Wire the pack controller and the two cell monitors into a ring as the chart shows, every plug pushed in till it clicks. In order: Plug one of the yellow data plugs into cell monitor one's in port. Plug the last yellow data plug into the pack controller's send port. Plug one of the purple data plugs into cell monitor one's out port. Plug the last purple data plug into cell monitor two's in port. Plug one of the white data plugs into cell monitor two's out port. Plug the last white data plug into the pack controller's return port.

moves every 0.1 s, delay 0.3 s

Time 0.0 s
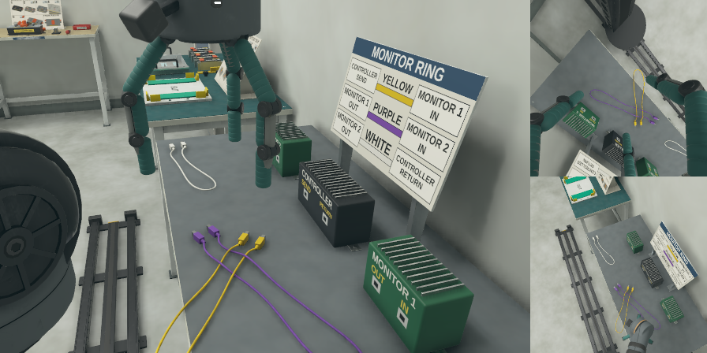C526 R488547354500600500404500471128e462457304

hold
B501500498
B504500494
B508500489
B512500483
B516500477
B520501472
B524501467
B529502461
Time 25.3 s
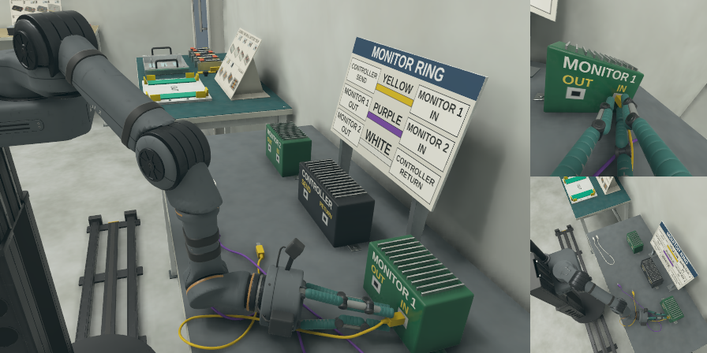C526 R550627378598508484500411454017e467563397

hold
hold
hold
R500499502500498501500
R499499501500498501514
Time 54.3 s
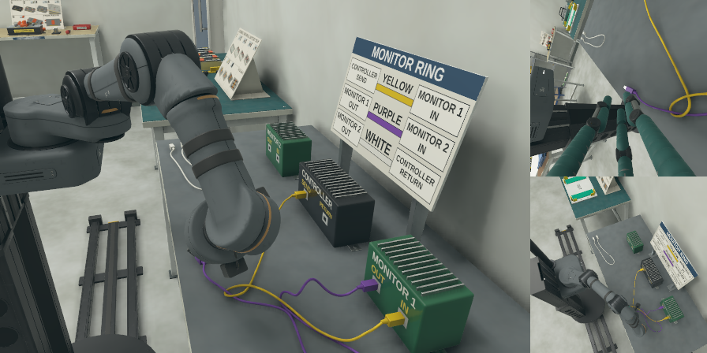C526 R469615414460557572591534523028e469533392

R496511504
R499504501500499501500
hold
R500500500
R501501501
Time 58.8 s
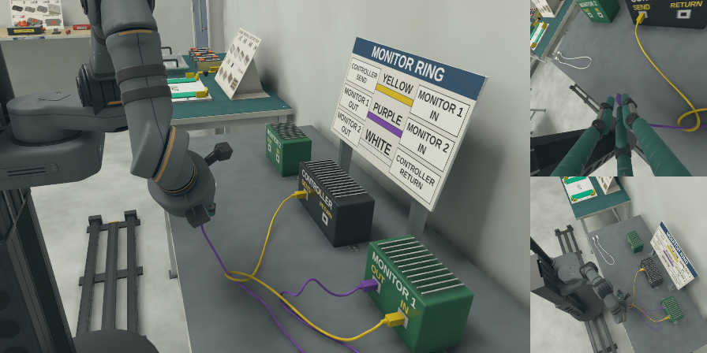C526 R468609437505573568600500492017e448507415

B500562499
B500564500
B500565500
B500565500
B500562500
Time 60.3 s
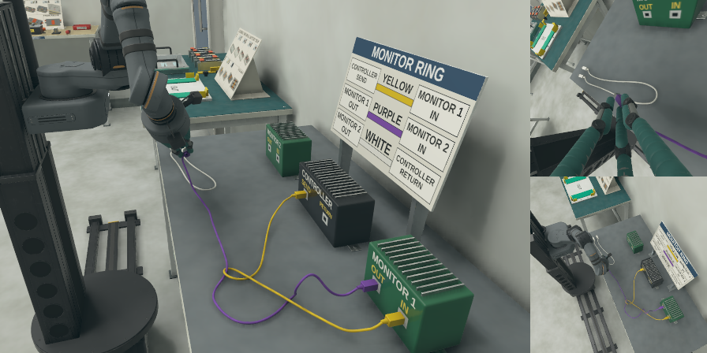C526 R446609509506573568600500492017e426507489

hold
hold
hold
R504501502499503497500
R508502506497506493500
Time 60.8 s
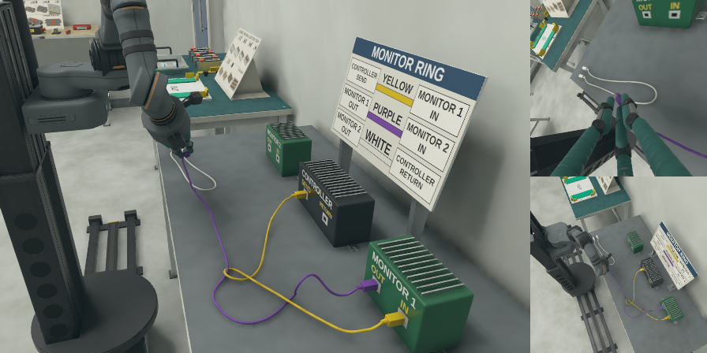C526 R447609508505573568600500492017e426507489

R512503509496508490500
R516504511495510487500
R519506512494513485500
R521506513494515483500
R522505513493515482500
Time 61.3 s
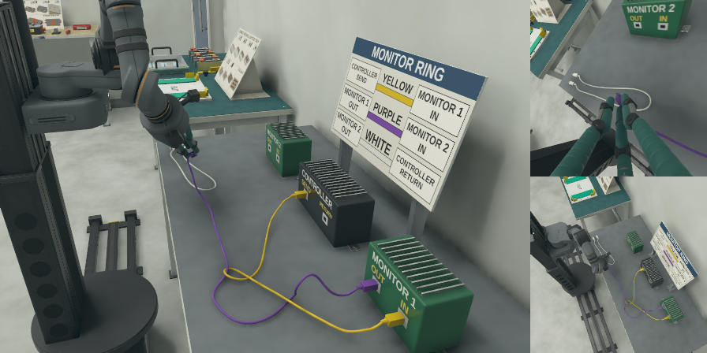C526 R452610512524574562597484481017e421504493

R523505513492516482500
R523505514492516482500
R523505514493516482500
R523505513493516481500
R523505513492516481500
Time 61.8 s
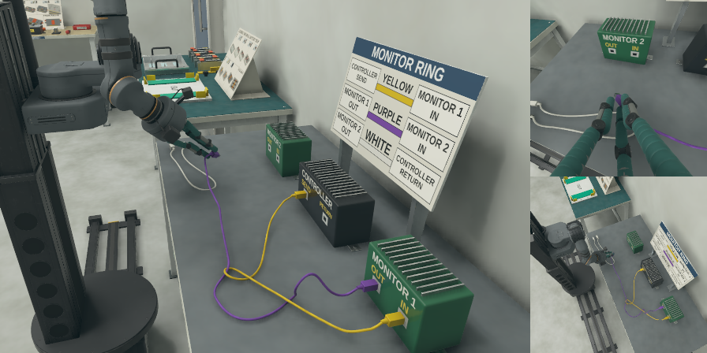C526 R466614520567564537574447458017e414507501

R522504513492516482500
R522504512493516482500
R521505512493516481500
R520506511492516481500
R519511510492516483500
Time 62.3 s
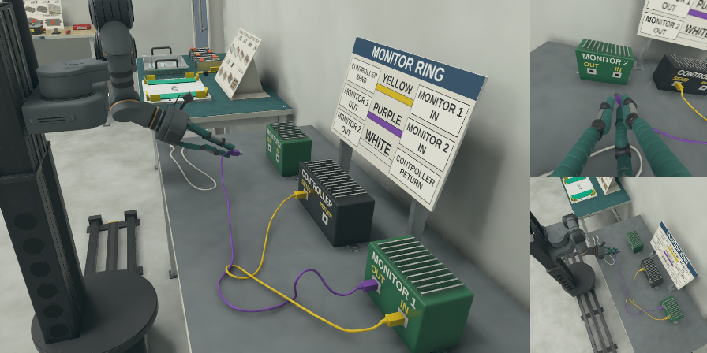C526 R477616527590542510541424450017e414527510

R519516510494514485500
R519518510496510489500
R519517508498506494500
R520512507499503497500
R519506506
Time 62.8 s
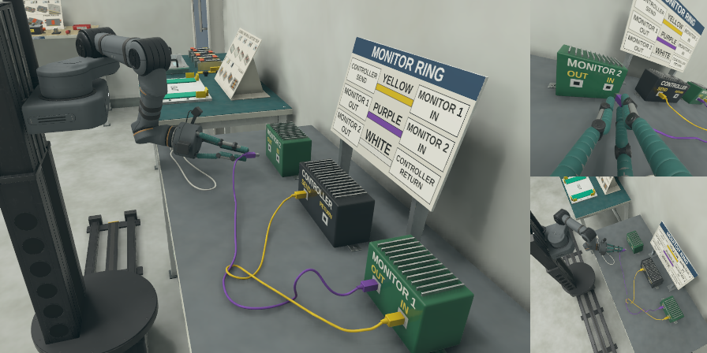C526 R487623532598514483505411454017e428556534

R512502504
R504500502
hold
hold
R505499502501501499500
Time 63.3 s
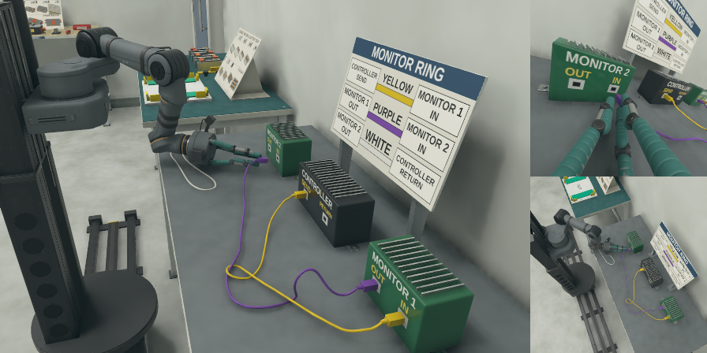C526 R494627535597511480501411455017e434561541

R510498503502502498500
R510499503
R507500502
R504500500
hold
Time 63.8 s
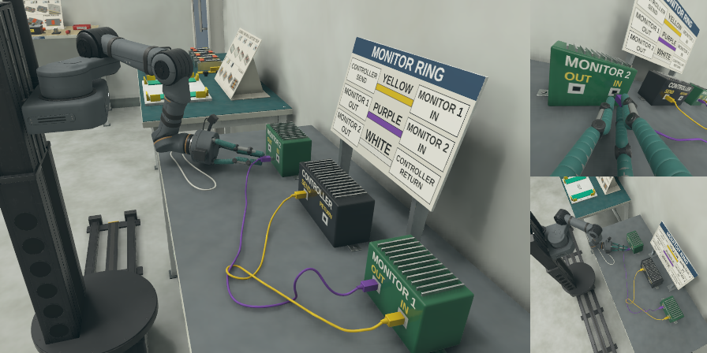C526 R497626536597510479499412453017e437562545

R500500500
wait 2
R502500501
R504501502499500500500
R505501502
R505501502500501500500
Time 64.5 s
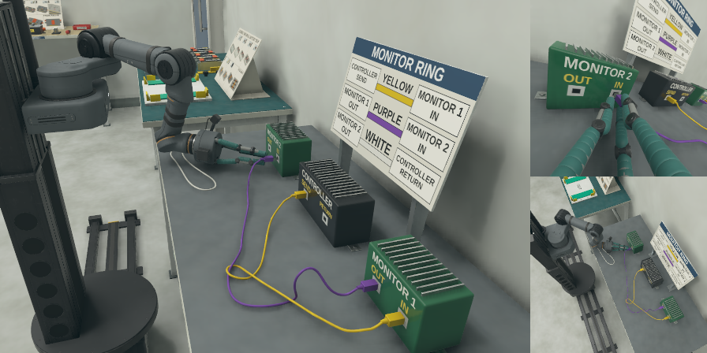C526 R498626536597510479499412453017e439562545

R505501502
R506501503
R507501504500499500500
R508501504
R509501505
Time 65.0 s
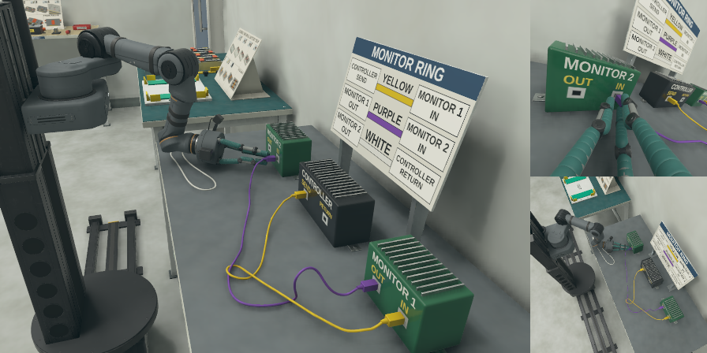C526 R501627536597509478498411454017e441562548

R510500506
R511500506
R511500506
R501501500500499500500
R501501501
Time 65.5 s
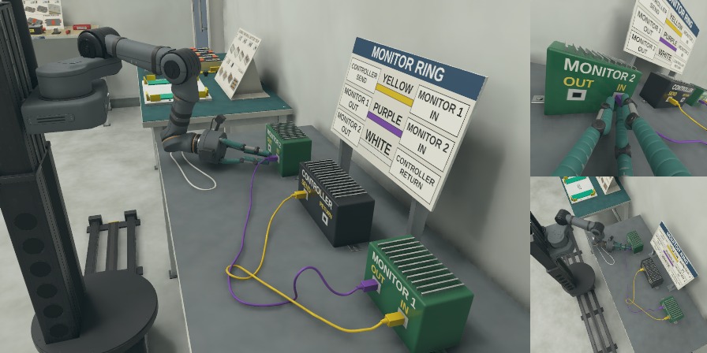C526 R502627537597509476497411454017e442562550

hold
R501500501500499501500
hold
hold
R501500502500499500514
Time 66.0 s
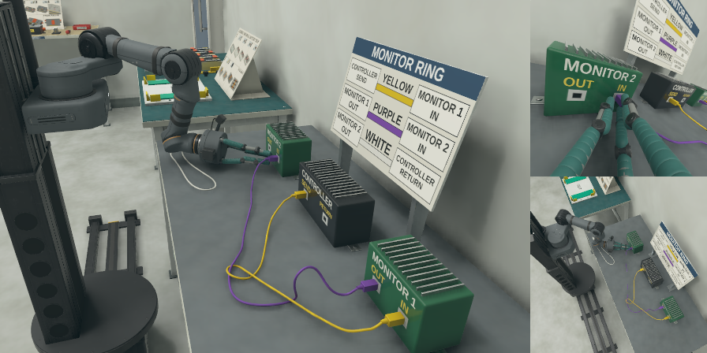C526 R502627537597509477497411454017e442563549

R501500502500498500511
hold
hold
hold
hold
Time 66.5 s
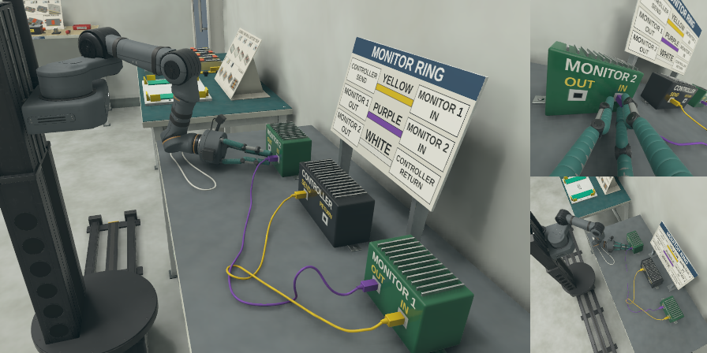C526 R502627538597509479498411454024e441562548

R498500500
R489498502
R480493505500499501500
R475483506502496505500
R475473506504493509500
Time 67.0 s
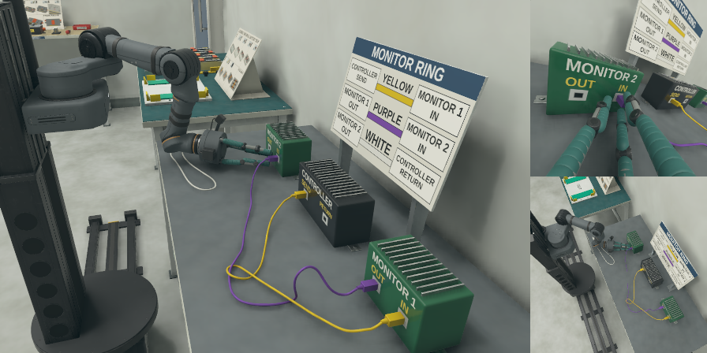C526 R500626538597509479498411454028e440562548

R477467506506489513500
R478468507507486515500
R476478509508484516500e469434460
R473489512508483517500e462442475
R470498513508483518500e465452485
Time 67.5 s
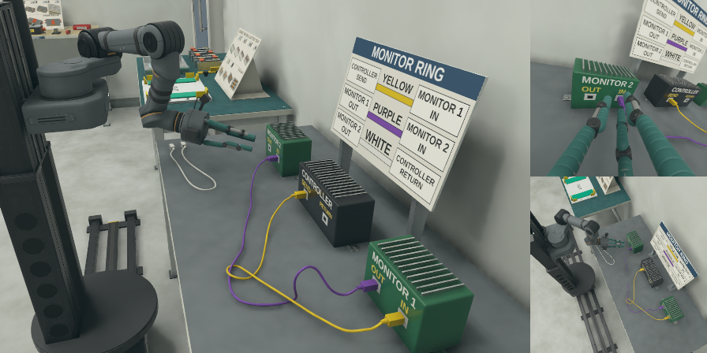C526 R487612541595529495523417448028e431535533

R469503512508484518500e472460490
R469505510508484519500
R469505510508484519500e487470500
R468505510508484519500e492478504
R467504511508484519500e500485500
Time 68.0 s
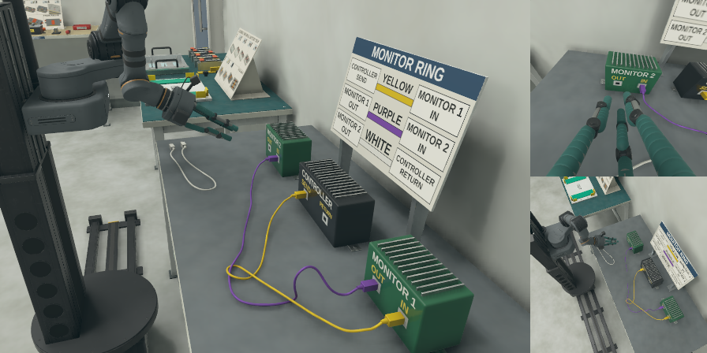C526 R469610548575559531565442451028e415510524

R468504510508484519500e506488498
R469504509507484519500e510495498
R468504509507484519500e513500497
R467503510508484519500e517504494
R467503510508484519500
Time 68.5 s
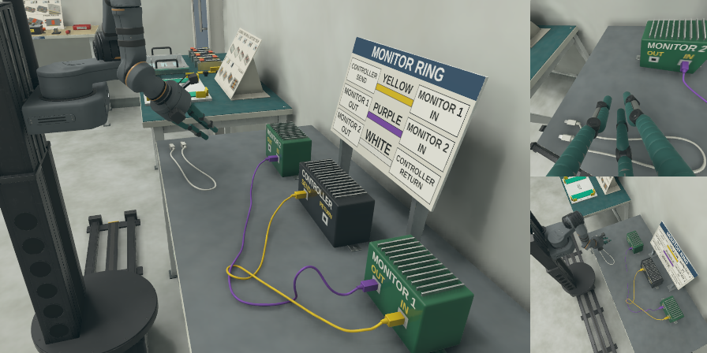C526 R453612554543572555590472467028e415502525

R467503509508484519500
R467502509508484519500
R467502509508484519500
R468504509508484518500
R470507509507485518500
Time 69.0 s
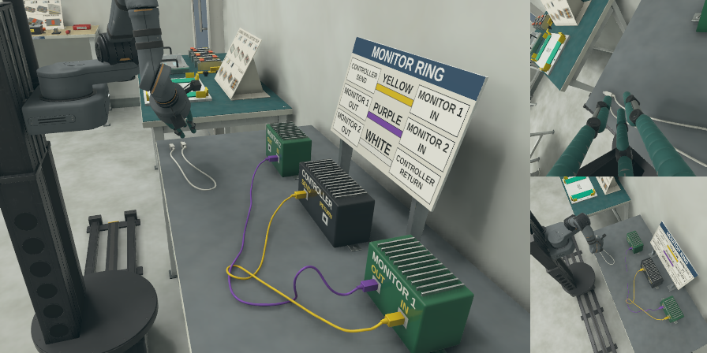C526 R435613559498569572599509494028e426505520

R475511510506486516500
R481515511506488514500
R487519509505491511500
R492519507503493508500
R496511504501496504500
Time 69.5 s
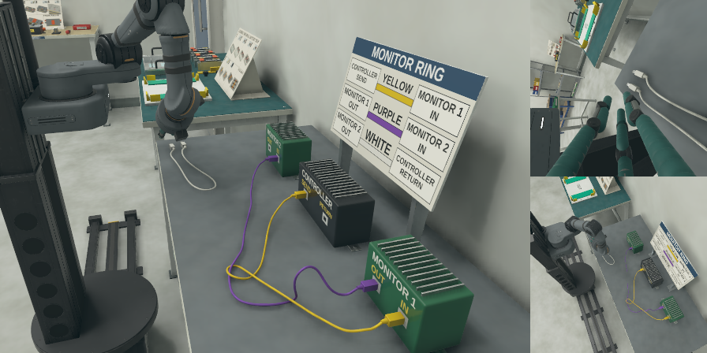C526 R420618564458553574589538523028e443521516

hold
hold
hold
R507503507
R512508514500501500500
